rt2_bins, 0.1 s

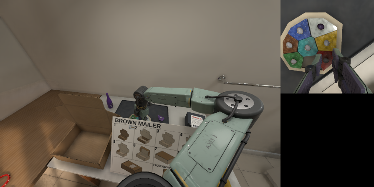R 644 45 803, 0 0 -100, -72 -69 0, 22. Base. Camera 242 10 1361, 79 8 -61, 11 -99 0

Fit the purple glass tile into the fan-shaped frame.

0 137 113 128 128 128 117 208 128 128 128
